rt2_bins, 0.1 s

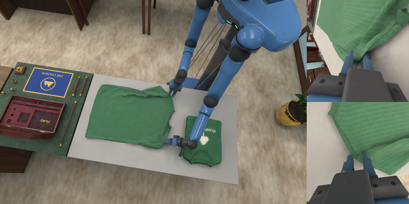R 381 122 46, 34 21 -92, 85 -48 21, 26. L 570 460 44, 61 -46 -64, -68 10 -72, 24. Base. Camera 795 644 1396, -17 -35 -92, -94 35 4

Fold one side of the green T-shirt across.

0 126 127 133 128 128 128 184 125 130 132 128 128 129 190 128 128 128
